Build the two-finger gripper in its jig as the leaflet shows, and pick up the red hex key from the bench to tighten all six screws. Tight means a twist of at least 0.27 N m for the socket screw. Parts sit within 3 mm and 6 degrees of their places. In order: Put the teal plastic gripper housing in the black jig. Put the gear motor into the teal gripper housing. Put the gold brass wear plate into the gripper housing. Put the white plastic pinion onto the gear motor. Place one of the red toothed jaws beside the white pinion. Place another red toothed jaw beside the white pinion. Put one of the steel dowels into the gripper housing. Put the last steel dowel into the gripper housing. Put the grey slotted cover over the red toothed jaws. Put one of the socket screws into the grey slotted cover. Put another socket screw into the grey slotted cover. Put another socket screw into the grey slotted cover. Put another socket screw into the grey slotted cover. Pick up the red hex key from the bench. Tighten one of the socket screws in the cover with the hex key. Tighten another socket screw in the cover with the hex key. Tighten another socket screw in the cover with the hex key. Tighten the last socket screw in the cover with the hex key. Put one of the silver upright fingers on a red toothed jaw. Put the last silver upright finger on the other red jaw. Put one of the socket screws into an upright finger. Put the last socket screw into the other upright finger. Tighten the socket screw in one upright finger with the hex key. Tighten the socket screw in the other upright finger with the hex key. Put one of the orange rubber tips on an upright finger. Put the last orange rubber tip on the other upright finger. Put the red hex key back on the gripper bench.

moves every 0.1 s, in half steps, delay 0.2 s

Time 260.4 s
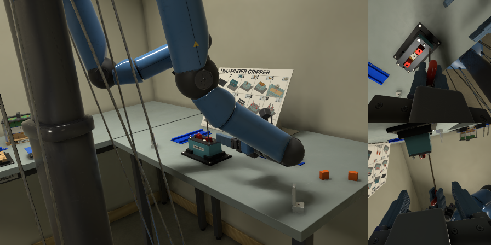C517 R527581486444499583417500444080e505525422 L512566504500600500455500411016e434524495

L499500498502592499500
L502500499500584500500
L500500500500572500500
L500500500499554498500
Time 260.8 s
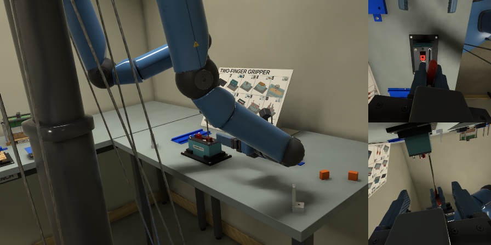C517 R527581486444499583417500444080e505525422 L512566504500600500404501470016e434524495

L500502500500538500500
L500502497500522500500
L499502498
hold
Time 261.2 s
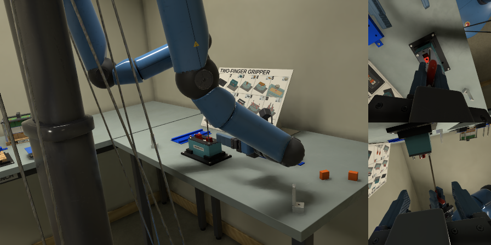C517 R527581486444499583417500444080e505525422 L512566504500600500400500502016e434524495

hold
L500502500500492500500
L499500498500478500500
L499498498500484500500
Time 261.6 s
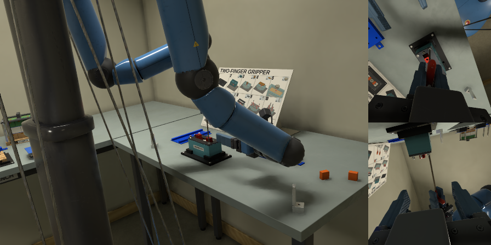C517 R527581486444499583417500444080e505525422 L512566504500600500400500503017e434524495

L500494500
L500492500
L500490500500498500500
L498492501500486500500
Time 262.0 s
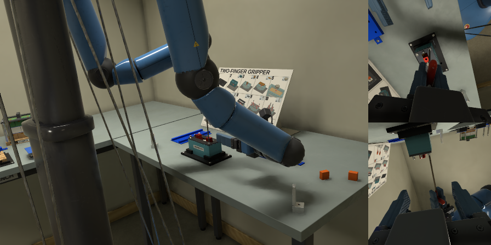C517 R527581486444499583417500444080e505525422 L512566504500600500400500494016e434524495

L500492503500472500500
L500488503500454500500
L500484503500438500500
L498484507500424500500
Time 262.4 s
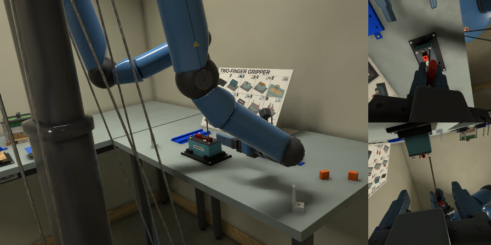C517 R527581486444499583417500444080e505525422 L512564505500600500402500478016e434524495

L496486514498414501500
L495488519498408501500
L494492524500406500500
L492496528500406500500
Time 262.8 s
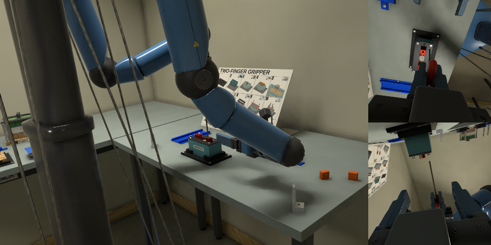C517 R527581486444499583417500444080e505525422 L511561506500600500426500433016e435523495

L490500529500406500500
L492500530500406500500
L492498530500406500500
L492498530500406500500
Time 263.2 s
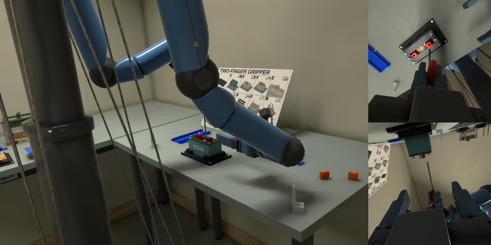C517 R527581486444499583417500444080e505525422 L509560513500600500499500400016e434524497

L492500530500406500500
L492500530500406500500
L492498530500404500500
L493498529500404500500
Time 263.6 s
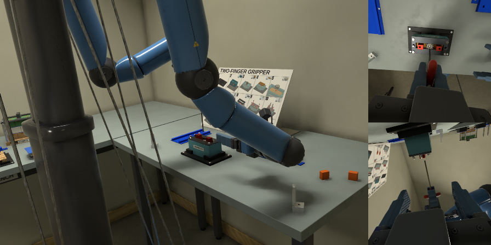C517 R527581486444499583417500444080e505525422 L508560519501600500558500419016e434524498

L493500529500406500500
L493502529500406500500
L492504528498406501500
L492506525498406501500
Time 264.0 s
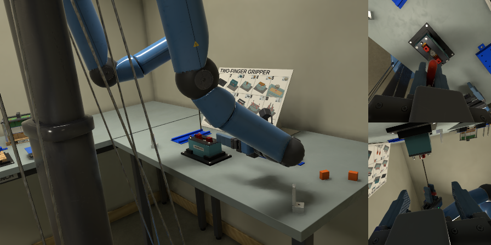C517 R527581486444499583417500444080e505525422 L506560526501600500598499479016e434523499

L494506518500408500500
L497508513502416499500
L498512507500428500500
L497512503500440500500
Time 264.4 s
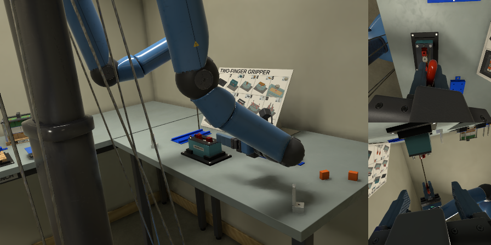C517 R527581486444499583417500444080e505525422 L504561531500600499583500556016e434523500

L500510500500450500500
L500506500500464500500
L500502500500476500500
L500502500500486500500
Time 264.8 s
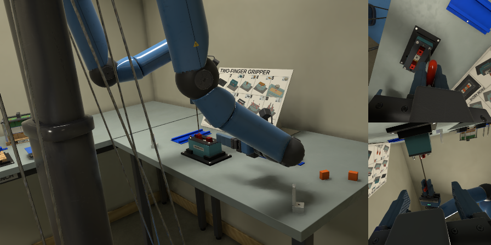C517 R527581486444499583417500444080e505525422 L504564532500600499552500586016e433523500

hold
hold
hold
L500500500
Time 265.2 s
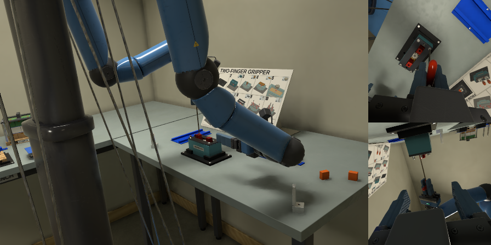C517 R527581486444499583417500444080e505525422 L504564532500600500544500590016e433523500

L500502500
hold
L499502498
L499502498
L499504498
L499504498500502500500
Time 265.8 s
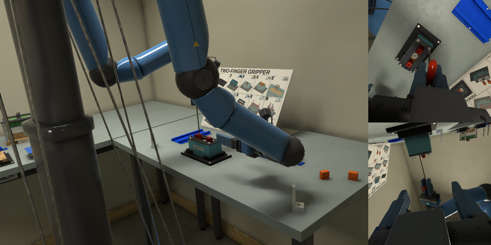C517 R527581486444499583417500444080e505525422 L504565532501600500544500590016e433523500

L500504500498504501500
L500506500498506501500
L499506498500508500500
L499508498500510500500
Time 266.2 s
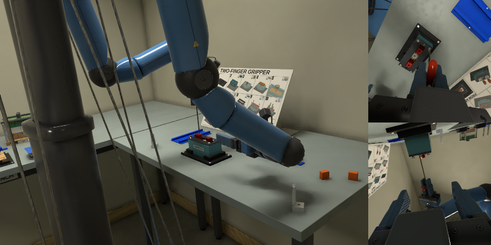C517 R527581486444499583417500444080e505525422 L504565532501600500546500589016e433523500

L497508500498510501500
L498510501
hold
L500508500500500500500
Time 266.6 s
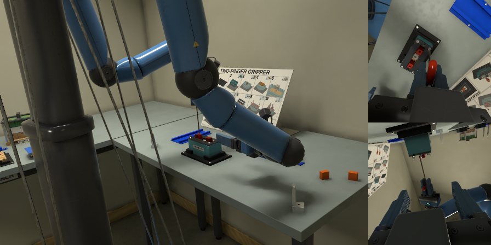C517 R527581485444499583417500444080e505525422 L504565532501600500551500586016e433523500

hold
hold
hold
L498508501500516500500
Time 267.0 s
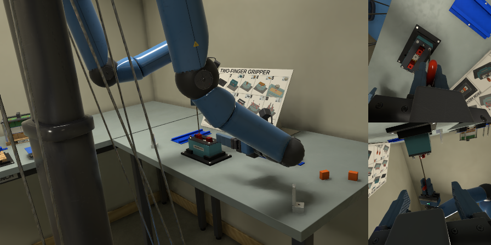C517 R527581485444499583417500444080e505525422 L504565532500600500552500586016e433523500

L500504500500530500500
L499504498500534500500
L499504498500532500500
L498504501500520500500
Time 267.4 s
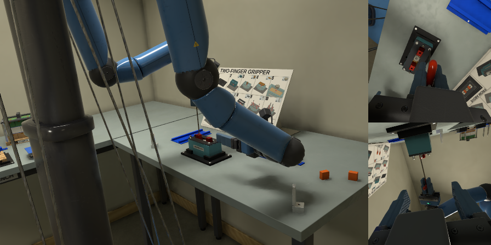C517 R527581486444499583417500444080e505525422 L504565532500600500564500577016e433524500

hold
hold
hold
L500504500500514500500
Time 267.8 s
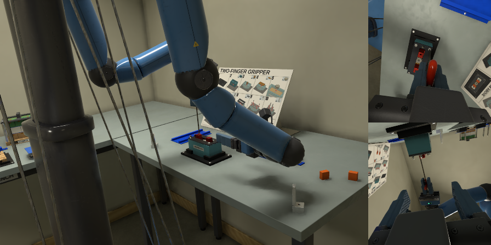C517 R527581486444499583417500444080e505525422 L504565532501600500572500569016e433524500

L500504500500532500500
L500502500500552500500
L500502500500570500500
L500502500500586500500
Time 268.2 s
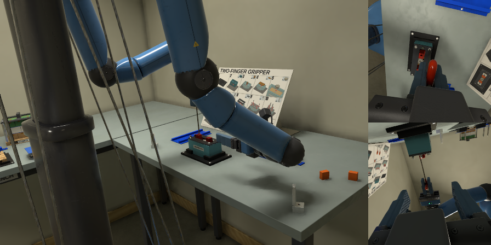C517 R527581486444499583417500444080e505525422 L504565532501600500583499556016e433524500

L500502500500598500500
L500502500500602500500
L500502500500604500500
L500502500500604500500
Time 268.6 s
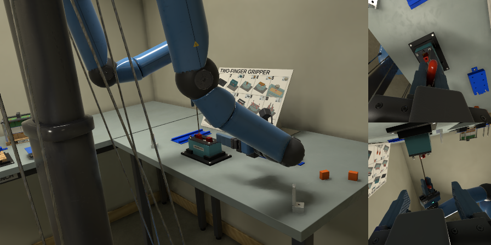C517 R527581486444499583417500444080e505525422 L504565532501600500600499492016e433524500

L500502500501604502500
L500502500501606502500
L498502501500606500500
L498502501500604500500
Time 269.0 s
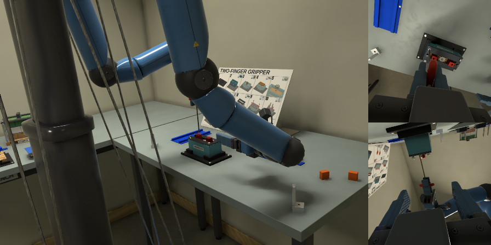C517 R527581486444499583417500444080e505525422 L504565532500600500556500417016e433524500

L500502500500604500500
L500502500500604500500
L500502500502604499500
L500502500502604499500
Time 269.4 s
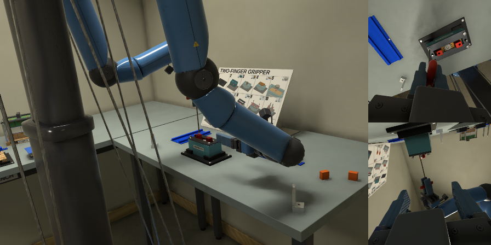C517 R527581486444499583417500444080e505525422 L504565532500600499490500400016e433524500

L500502500500604500500
L500502500500606500500
L500502500500606500500
L500502500502604499500
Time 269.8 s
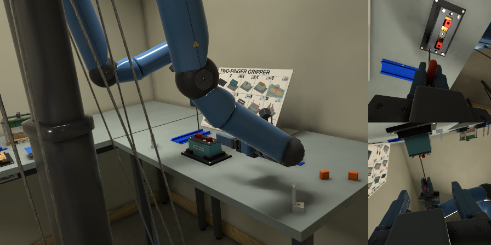C517 R527581486444499583417500444080e505525422 L504565532500600500416500445016e433524500

L500502500502604499500
L500502500500604500500
L501502502500602500500
L500502500500592500500
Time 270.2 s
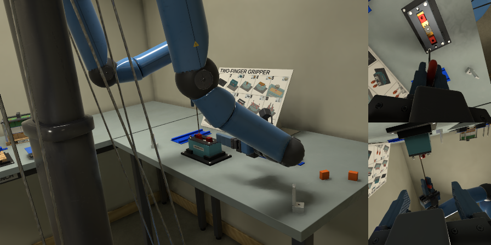C517 R527581486444499583417500444080e505525422 L504566532500600500401500512016e433524500

L500502500500578500500
L500502500500560500500
L500502500499542498500
L500500500499522498500
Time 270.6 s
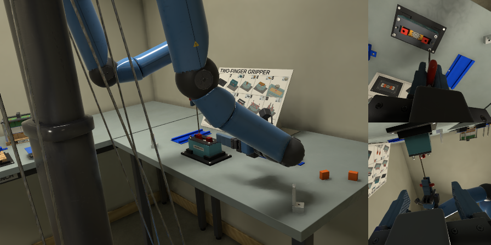C517 R527581486444499583417500444080e505525422 L504566532500600500428500569016e433524500

L500496500
L500494500
L500492500500498500500
L500494500500486500500
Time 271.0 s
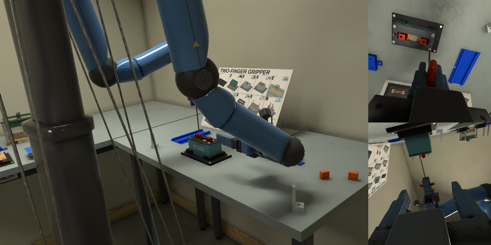C517 R527581486444499583417500444080e505525422 L504565532501600499438501579016e433524500

L500498500500470500500
L500500500500452500500
L500500500500436500500
L500498500500420500500
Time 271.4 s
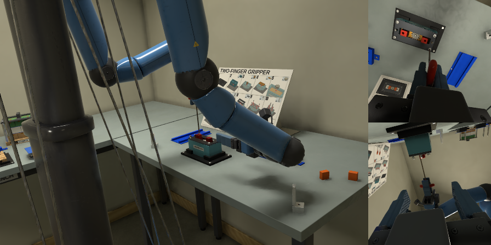C517 R527581486444499583417500444080e505525422 L504565532501600499426501567016e433524500

L500498500500408500500
L499500498498402501500
L499500498498402501500
L500498500500402500500
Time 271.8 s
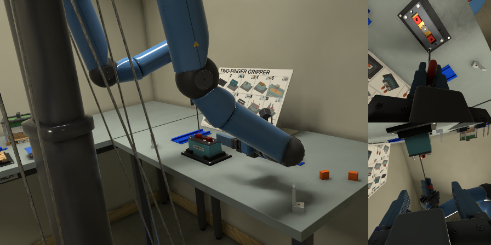C517 R527581486444499583417500444080e505525422 L504564532501600500400501509016e433524500

L500498500501400502500
L500500500498402501500
L500500500500402500500
L500500500500402500500
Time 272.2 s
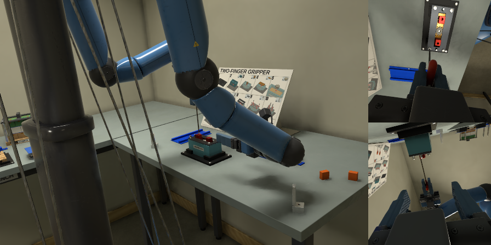C517 R527581486444499583417500444080e505525422 L504564532500600500427500431016e433523500

L500500500500402500500
L500498500500400500500
L500498500500400500500
L500500500498402501500
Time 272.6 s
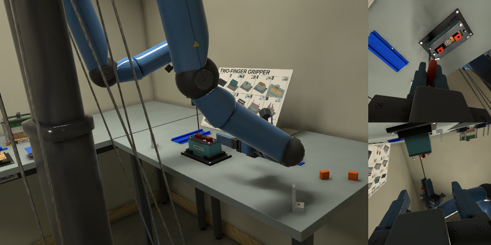C517 R527581486444499583417500444080e505525422 L504565532500600500485500401016e433524500

L500500500498402501500
L500500500500402500500
L500500500500402500500
L499500498500402500500
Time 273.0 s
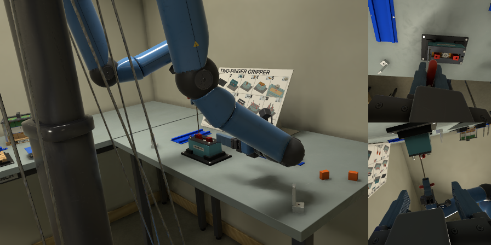C517 R527581486444499583417500444080e505525422 L504565532500600500565500424016e433523500

L499498498500402500500
L500498500500402500500
L500500500500402500500
L500500500500400500500
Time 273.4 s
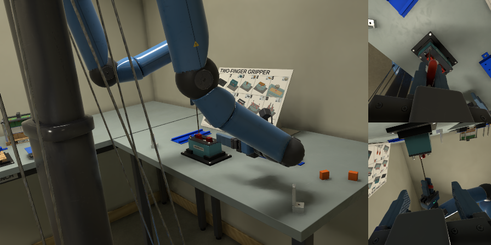C517 R527581486444499583417500444080e505525422 L504564532500600500599500490016e433523500

L500500500500400500500
L500500500500402500500
L500500500500404500500
L500498500500414500500
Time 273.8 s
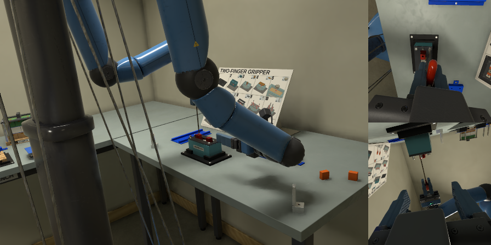C517 R527581486444499583417500444080e505525422 L504565532500600500584500554016e433523500

L499498498500426500500
L499498498500444500500
L500500500500462500500
L500500500500480500500
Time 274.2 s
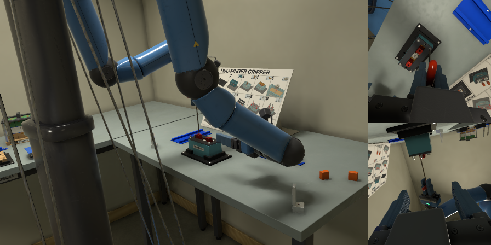C517 R527581486444499583417500444080e505525422 L504564532500600499538500593016e433523500

hold
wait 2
L500500500
hold
L500502500
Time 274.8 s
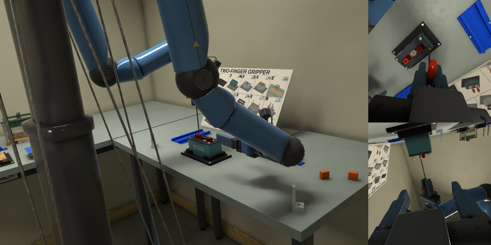C517 R527581486444499583417500444080e505525422 L504565532500600499525500597016e433523500

L502502499500504500500
L500502497500508500500
L499502498500510500500
L498502501499512498500
L498502501499514498500
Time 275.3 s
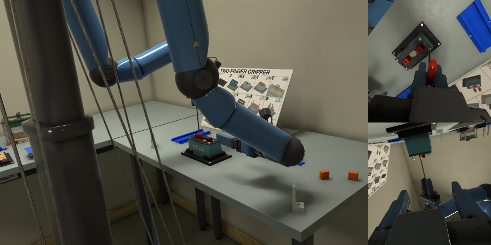C517 R527581486444499583417500444080e505525422 L504565532500600500528500596016e433523500

L500502500500514500500
L500502500500512500500
L500502500500510500500
hold
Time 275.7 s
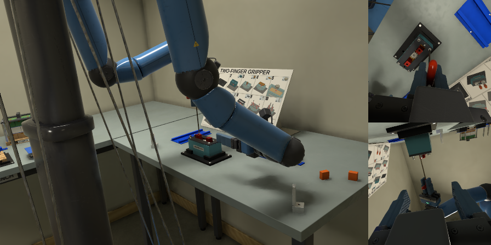C517 R527581486444499583417500444080e505525422 L504566532501600500539500592016e433524500

hold
L500502500500512500500
L500502500500520500500
L500502500500514500500
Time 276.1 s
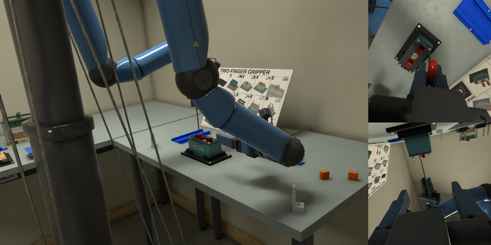C517 R527581486444499583417500444080e505525422 L504566532501600500542500591016e433524500

L500502500500506500500
hold
hold
L500502500500514500500
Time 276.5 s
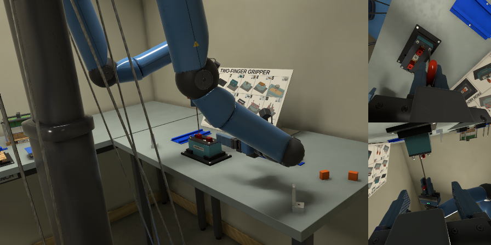C517 R527581486444499583417500444080e505525422 L504566532500600500551500586016e433524500

L500502500500530500500
L500502500500550500500
L500502500500568500500
L500502500500584500500
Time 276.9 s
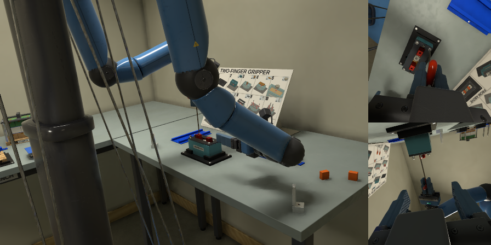C517 R527581486444499583417500444080e505525422 L504566532500600500561500580016e433524500

L500502500500594500500
L500502500500600500500
L500502500500602500500
L500502500500602500500
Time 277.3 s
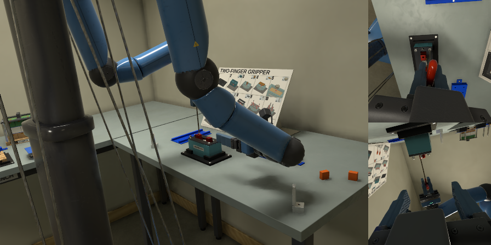C517 R527581486444499583417500444080e505525422 L504566532500600500595500530016e433524500

L500502500500600500500
L500502500500600500500
L500502500500602500500
L500502500500602500500
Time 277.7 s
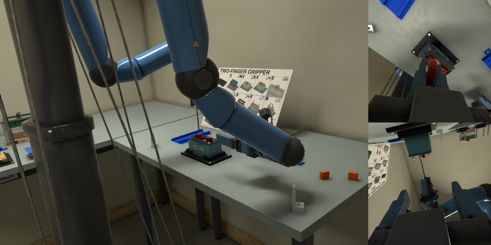C517 R527581486444499583417500444080e505525422 L504566532500600500589500455016e433523500

L498502501502602499500
L498502501502602499500
L500502500500602500500
L500502500500602500500
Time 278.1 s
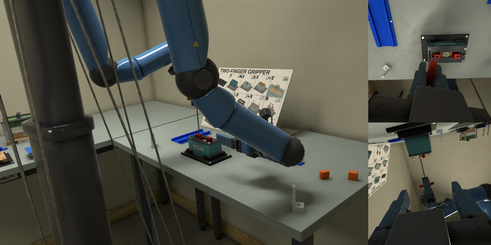C517 R527581486444499583417500444080e505525422 L504566532500600500532500405016e433524500

L500502500500600500500
L500502500500600500500
L500502500502600499500
L500502500502602499500
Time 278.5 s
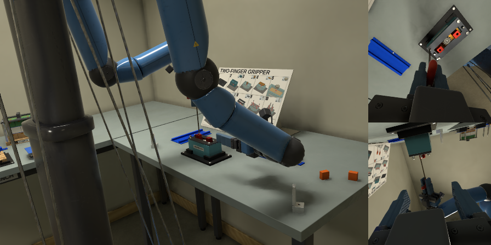C517 R527581486444499583417500444080e505525422 L504566532500600500456500410016e433523500

L500502500500602500500
L500502500500600500500
L500502500500600500500
L500502500500600500500
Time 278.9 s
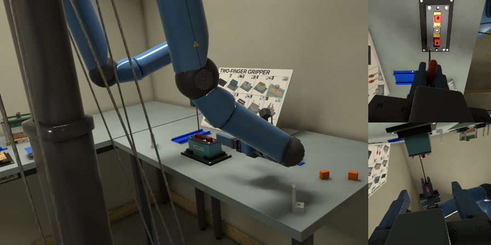C517 R527581486444499583417500444080e505525422 L504566532500600500406500466016e433523500

L500502500499600498500
L500502500500590497500
L500502500502574499500
L500500500500556500500
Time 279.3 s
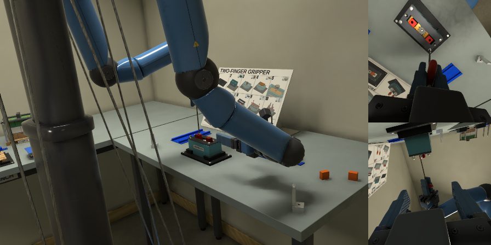C517 R527581486444499583417500444080e505525422 L505566532500600500409500541016e433523500

L500500500500538500500
L500498500500520500500
L500496500
L500494500
